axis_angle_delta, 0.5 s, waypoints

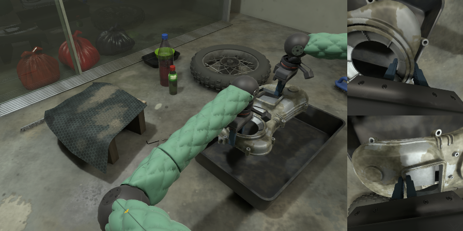R 636 -558 259, 10 2 -99, -9 100 1, 8. L 613 -265 204, -1 2 -100, -10 99 2, 38. Camera 233 342 870, 60 -50 -63, -66 -75 -3

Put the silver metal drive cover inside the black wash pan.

right position: -3.1 -3.3 -4.4; rotation: 0.78 -0.15 0.61 0.4; gripper: 0.0
left position: -3.2 -3.9 -4.2; rotation: -0.79 -0.15 -0.60 2.0; gripper: 0.0
